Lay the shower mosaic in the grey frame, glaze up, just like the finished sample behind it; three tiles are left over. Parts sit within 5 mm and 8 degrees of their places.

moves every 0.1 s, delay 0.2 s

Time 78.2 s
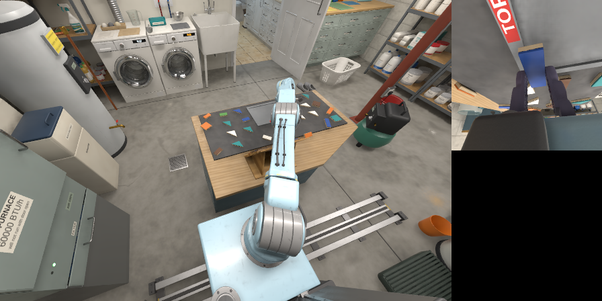C553 R592676450523597507468500595024e558608370

R499504505503499500500
R500505504
R500504502
R500508501
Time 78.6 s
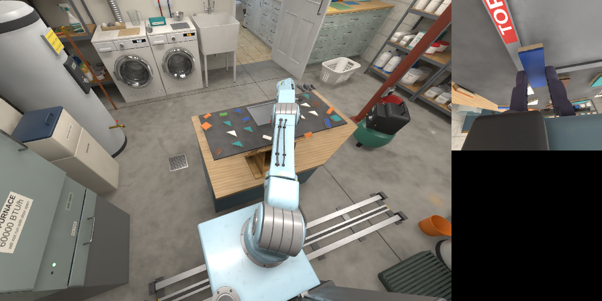C553 R592677452523597510468498595024e558609370

R500513500
R502512499
R503506499
R503501499
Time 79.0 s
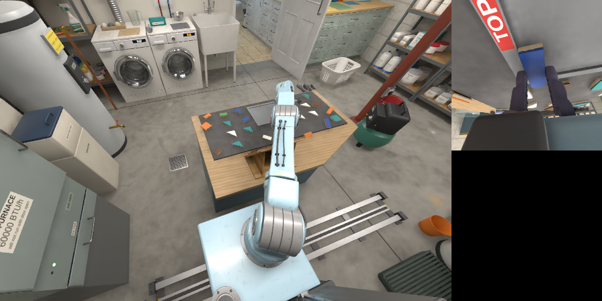C553 R592682452523597510468498595024e559613370

R502500499
hold
hold
R501500500500500500514
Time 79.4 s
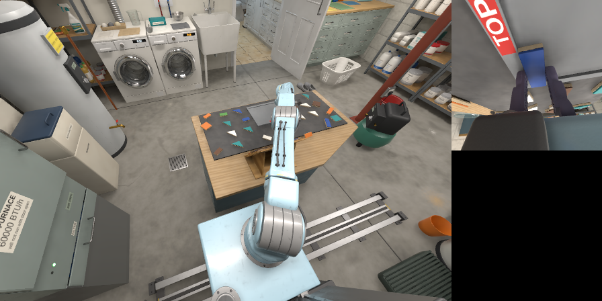C553 R593682452522597510467498595024e559612370

R501500500500500500511
hold
hold
hold
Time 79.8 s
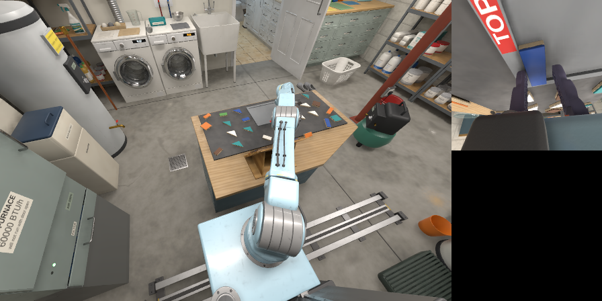C553 R593682452522597510467497595035e559613370

R501500499
R501500498
R500495497
R497488498
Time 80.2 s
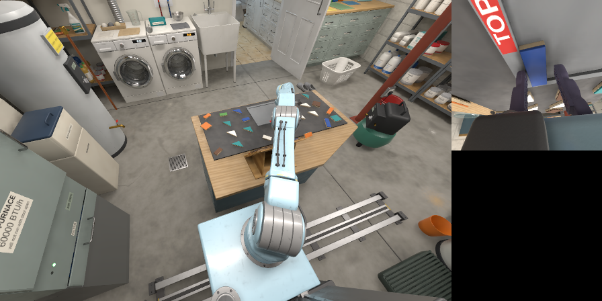C553 R594682451522597510467498595035e559612370

R488487499500499500500
R477492499500498500500
R463495500501496501500
R451495500501495501500
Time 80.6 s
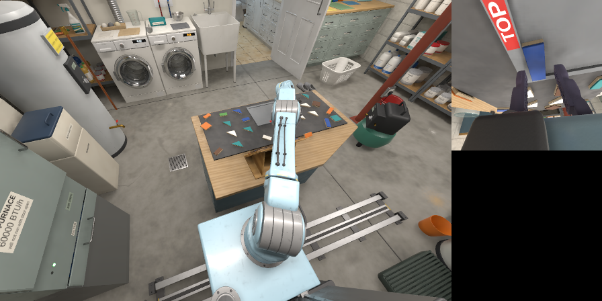C553 R588678450522597511466498594035e556603370

R443496500501494501500
R439497500501493502500e464479498
R438498500501493502500
R438498500501493501500
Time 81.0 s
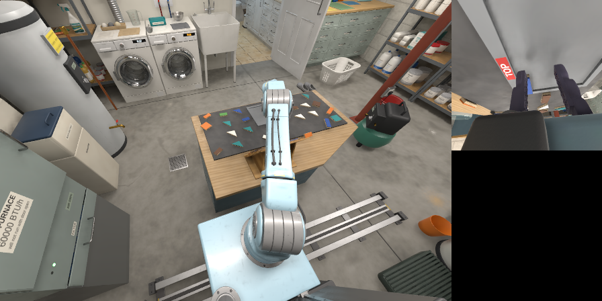C553 R564676450519597514458495590035e542592370

R438500500501493501500
R437500500501494501500
R437501499502494501500
R437501500502493502500
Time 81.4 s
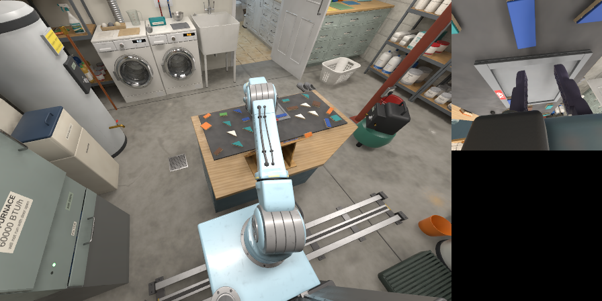C553 R537676450516597518449493586035e527588369

R437502500501493502500
R438503500501493501500
R437503500502493501500
R438503500502493501500
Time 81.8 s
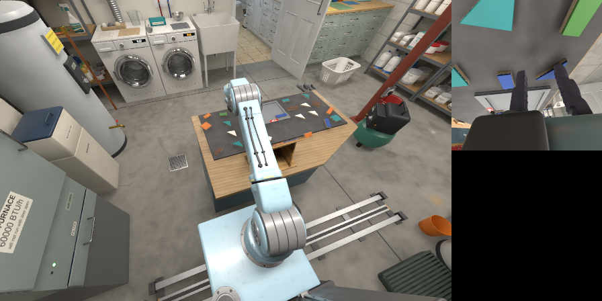C553 R509677450512597521440490579035e513589367

R441503500502494501500
R443504500502494501500
R454503500502495500500
R465503500501496500500
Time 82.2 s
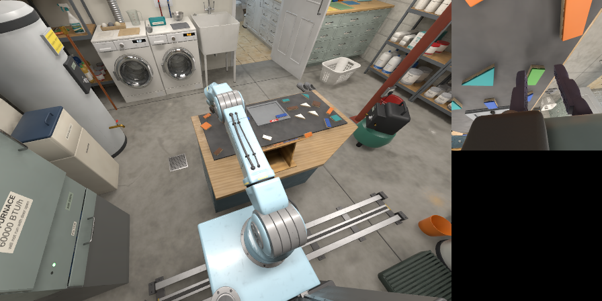C553 R483678450508596525433486573035e501596365

R479502500
hold
hold
hold
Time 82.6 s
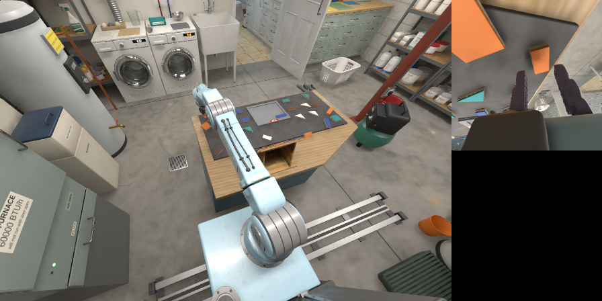C553 R472679450507596526430486570035e496602364

R499500501
R498504504
R498508506500501500500
R499512506
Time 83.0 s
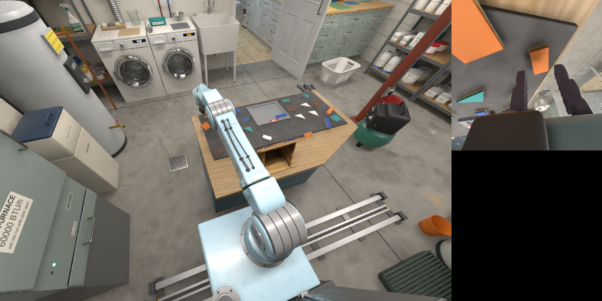C553 R472679451507596527430486570035e495603365

R500513504
R501509502
hold
hold
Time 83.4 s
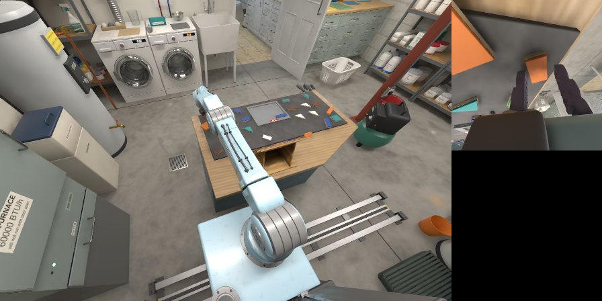C553 R472684452508596526431486571035e496611365

hold
R500500500500500500485
hold
hold
hold
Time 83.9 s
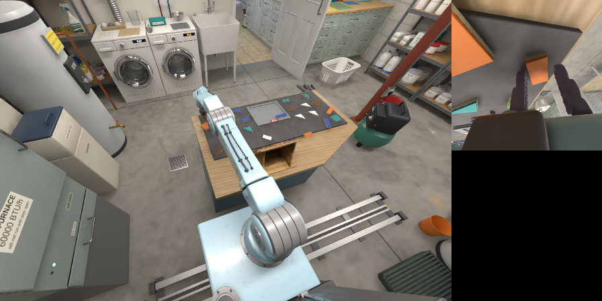C553 R472684452507596526431486571029e496611365

R500500500500500500492
hold
R500499500
R499492498
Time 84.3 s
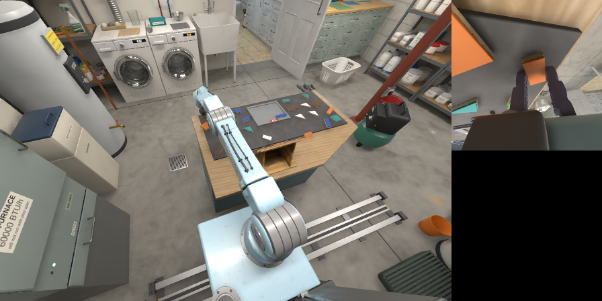C553 R472684452507596526431486571024e496611365

R499485494500501500500
R502484486500504500500
R506488478500507500500
R509491470500509500500e491453485
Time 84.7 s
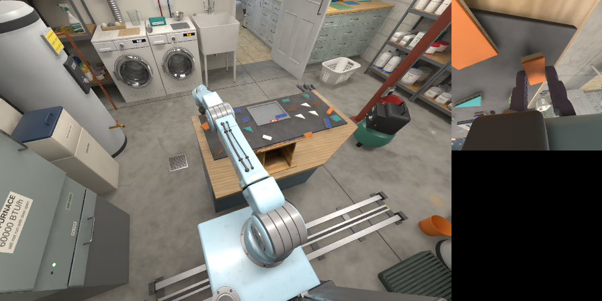C553 R472679449508596526433486573024e495602364

R511493464499512500500
R512494460499513500500
R513497455499515500500
R514499450500516500500
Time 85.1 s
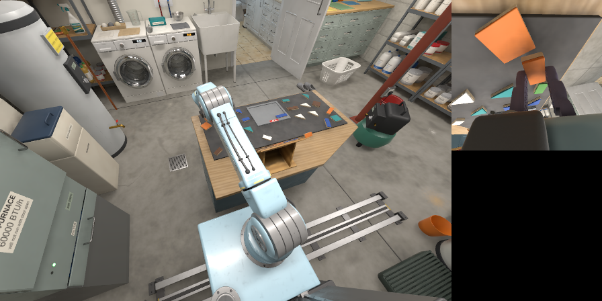C553 R477676435512596524446486583024e491582356

R513501457500514499500
R510502468500511499500
R505503482499506500500
R501501493499502500500
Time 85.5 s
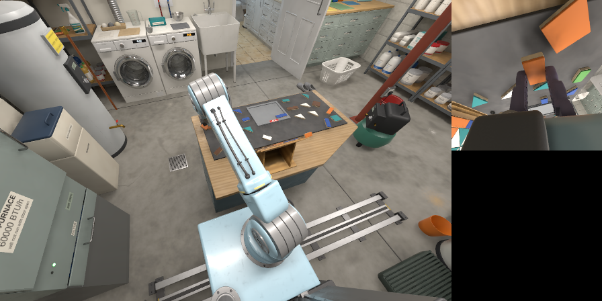C553 R482676417517596522464485592024e487570347

hold
R500500501
hold
B500496500
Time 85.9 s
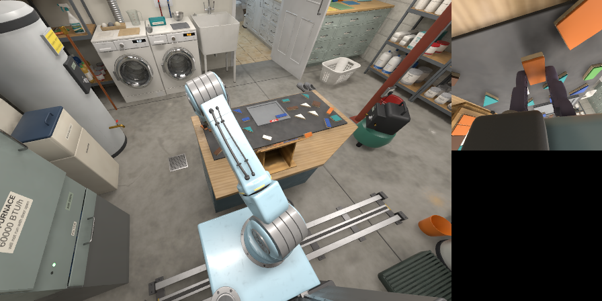C553 R482676415517596521466486593024e487569347

B500489500
B500479500
B500469500
B500461500
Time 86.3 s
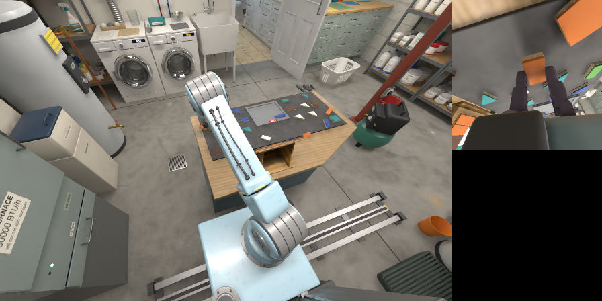C553 R483676415517596521466486593024e487569347

B500454500
B500448500
B499442500
B499438500
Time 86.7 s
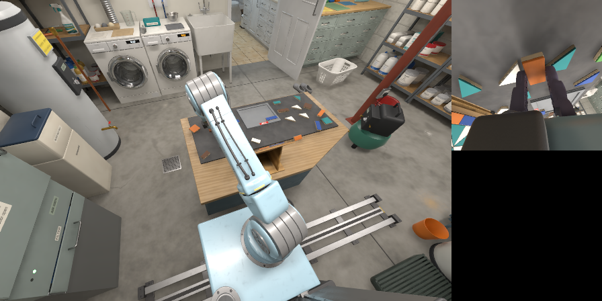C553 R483676415517596521466486593024e487569347

B500435500
B500434500
B500434501
B500437501
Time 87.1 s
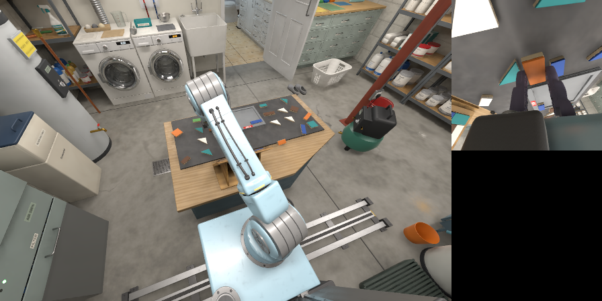C553 R483676415517596521466486593024e487569347

B499440500
B499443500
B500449500
B500455500
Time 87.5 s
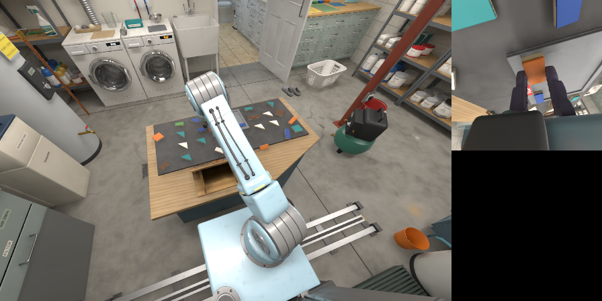C553 R482676415517596521466486593024e484569346

B500463500
B500471500
B500481500
B500490500
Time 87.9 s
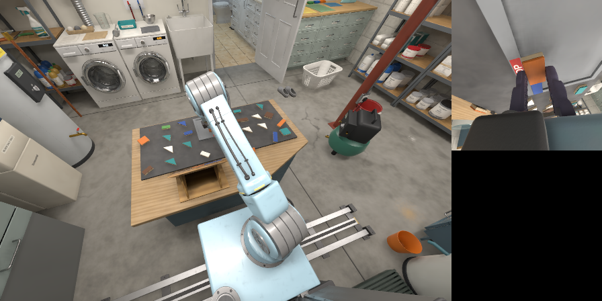C553 R482676415517596521466486593024e487569347

hold
hold
hold
hold
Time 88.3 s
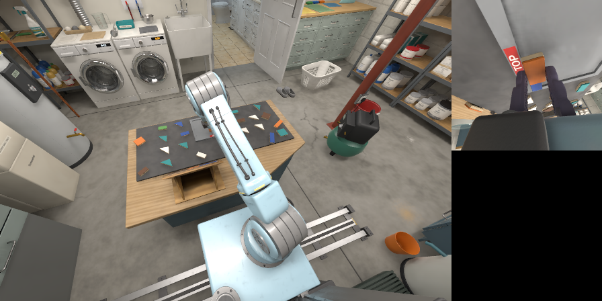C553 R482676415517596521466486593024e487569347

hold
R501502501
R503505501501500501500
R502507501
R501507500
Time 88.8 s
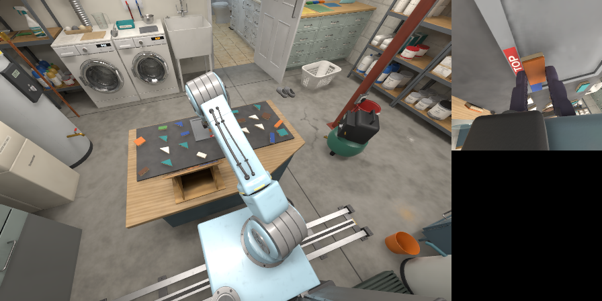C553 R483677415517596521466485593024e487570348

R500509500
R500510500
R501507500
R503503499
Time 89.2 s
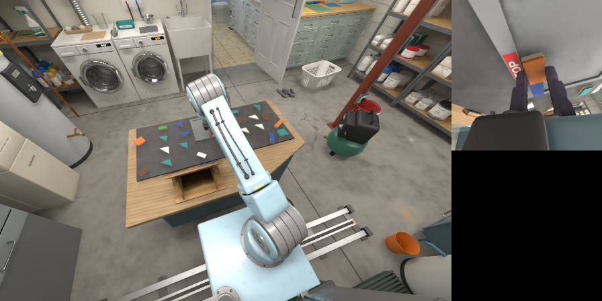C553 R483681415516596521466485593024e487572349

hold
hold
hold
R501500500500501499514
R501500500500501499511
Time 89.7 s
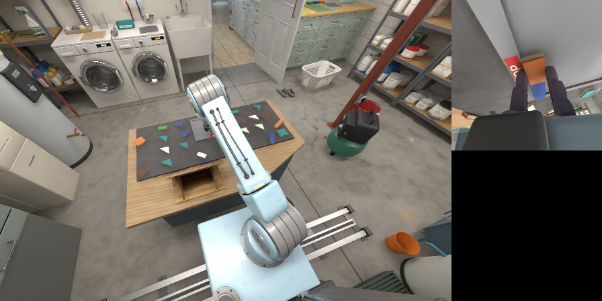C553 R484682415516596522466485593024e487572349

R500500500500500500500
hold
R501500499
R501500498
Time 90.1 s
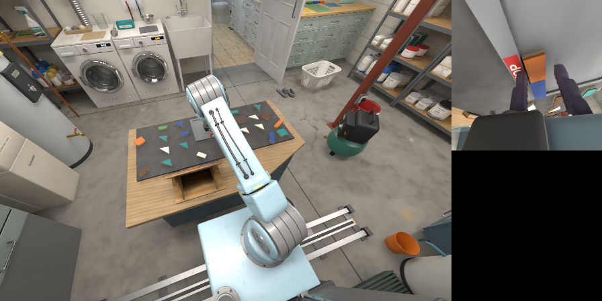C553 R484682415517596522467485593035e487572349

R500496497
R498490496
R503487500499500501500
R514489509498501502500
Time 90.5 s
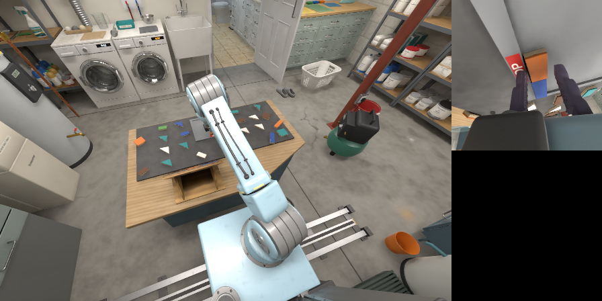C553 R484681414517596522467485593035e487570348

R527492519496502504500
R537494525494503505500
R543496529494503506500
R546500531493503507500
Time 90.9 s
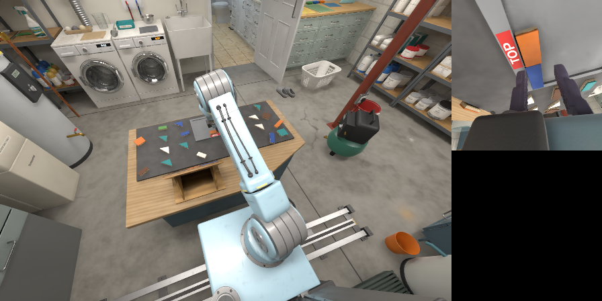C553 R492676419513598517469488594035e499569354

R546503530493503507500
R544504529493503506500
R536504524495503505500
R528505519496502504500
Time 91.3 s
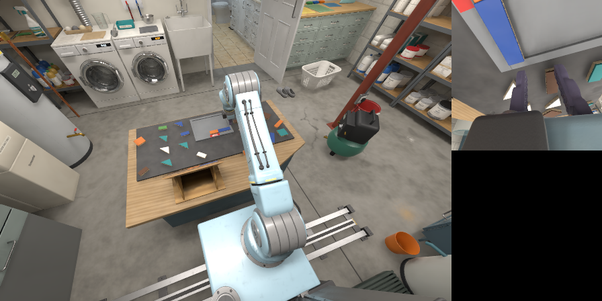C553 R512677432504600506474495596035e519579364

R517504512497501502500
hold
hold
hold
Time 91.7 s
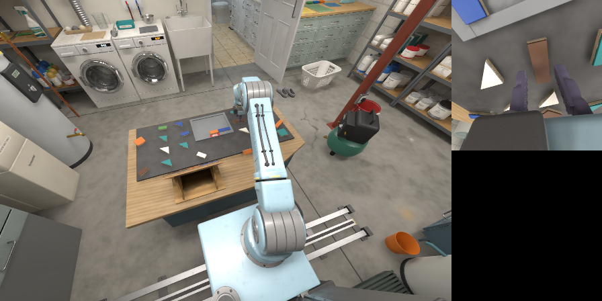C553 R522678439500600500477500597035e527586368

hold
R502507503500499500500
R504513504500498500500
R503514503
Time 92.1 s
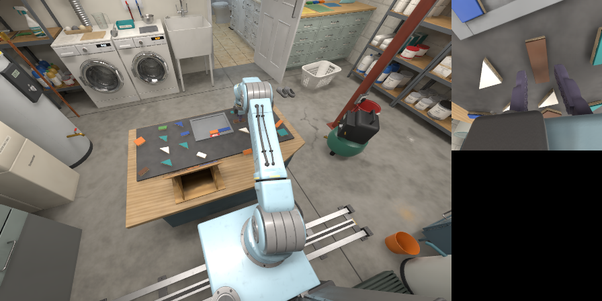C553 R522679440500600500477500597035e527588369

R500510501
R499505500
hold
R500500500
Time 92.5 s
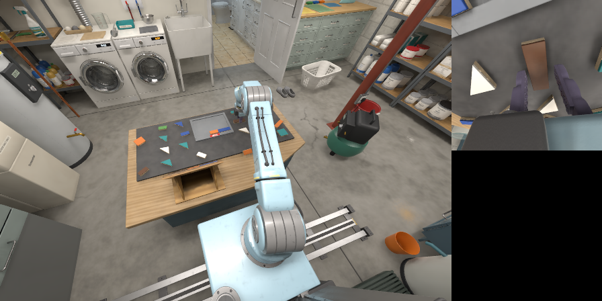C553 R523684441500600500475500597035e527591370

hold
R500500500500499500485
R500500500
hold
hold
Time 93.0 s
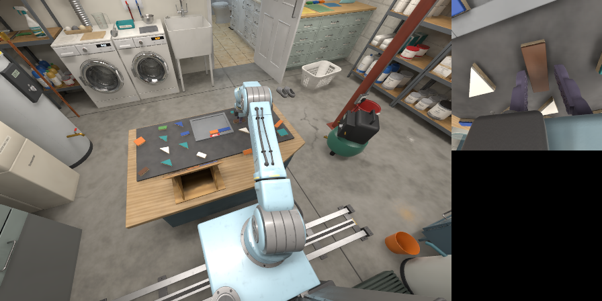C553 R523684441500600500474500597032e527591370

R500501500500500500492
hold
R500499500
R500492500500500500504
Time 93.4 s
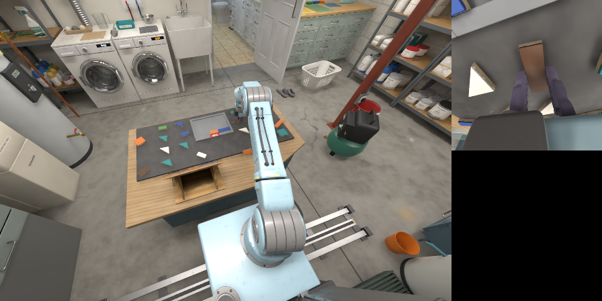C553 R523684441500600500474500597024e527591370

R498484499e495488496
R489484493
R477488487
R465491480500499500500
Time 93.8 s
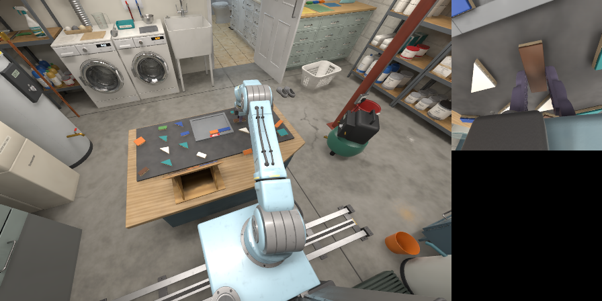C553 R522680440500600501474499597024e525587368

R455493475500498500500
R449495472500498500500
R447497471500498500500
R448499471500498500500
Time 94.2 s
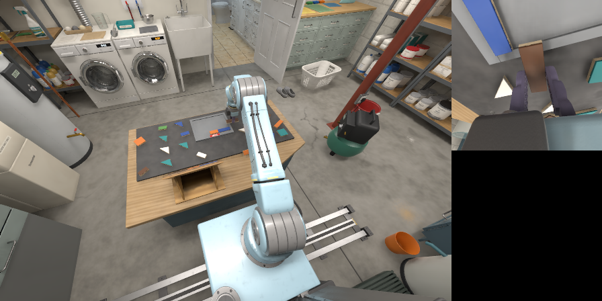C553 R506676431500600501473499596024e515577363

R448501471500498500500
R450502472500498500500
R454503474499498500500e469497486
R465503480499498500500
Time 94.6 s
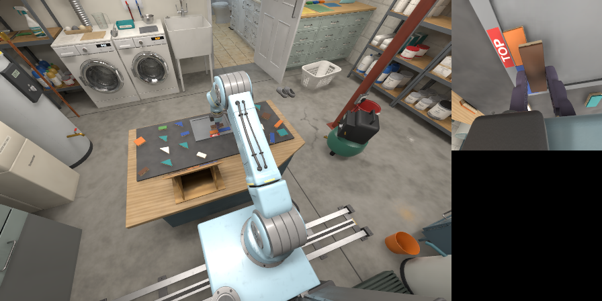C553 R482676418500600501470499595024e501572356

R475503486
R488501493
R496500498
hold
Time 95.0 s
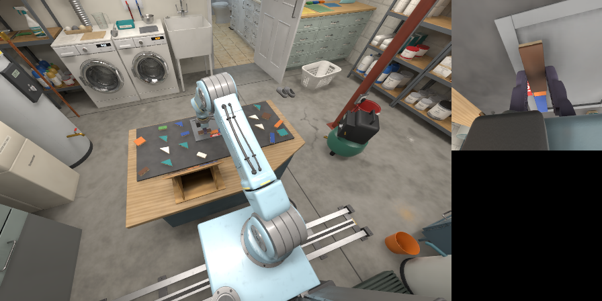C553 R469677410500600500468500595024e493572353

R500500500
R500501500
R500503500
R499506501501499500500
R499511501
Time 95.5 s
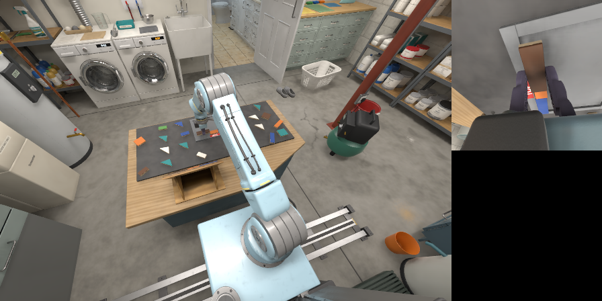C553 R468678410500600500468500595024e493573353

R500513500500500500500
R500510499
R500504498
hold
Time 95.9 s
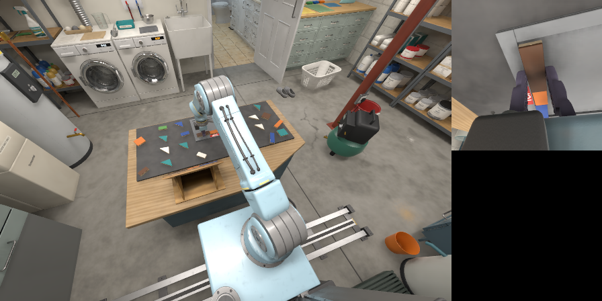C553 R468682410500600500467500594024e493576354

hold
hold
R500500500500500500537
hold
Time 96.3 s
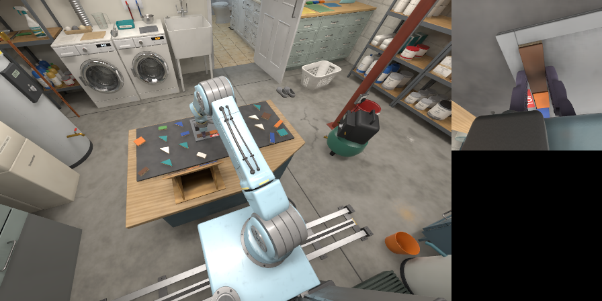C553 R468683409500600501467499594024e493575354

hold
hold
hold
hold
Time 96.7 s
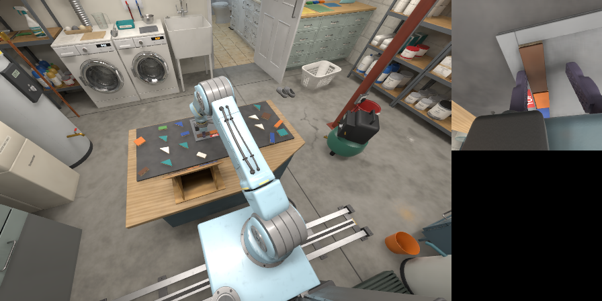C553 R468683409500600501467499594061e493575354

R500500499
R500500498
R501496498
R501489499
R496486500500505500500
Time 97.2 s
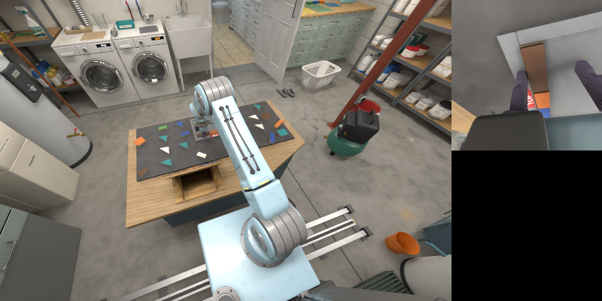C553 R468683409500600501467499594061e493574354

R489489501500513500500
R480493502500522500500
R474494503500531500500
R469495503500536500500
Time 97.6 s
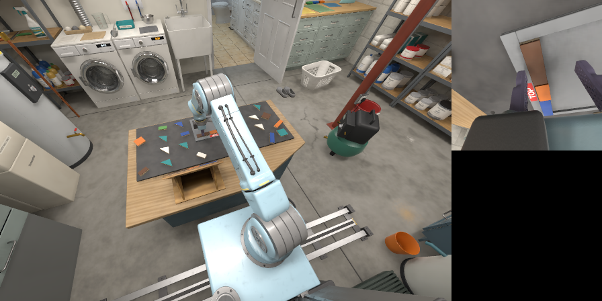C553 R465678409500600501480499598061e489573351

R466498503500539500500
R465500503500541501500
R465502504500541501500
R467503504499539500500
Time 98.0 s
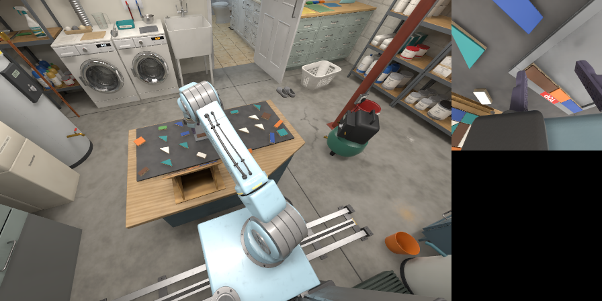C553 R451676410500600501536499593061e477580347

R469505503499537500500
R475505503500531500500
R481504502500523500500
R487503501500514500500
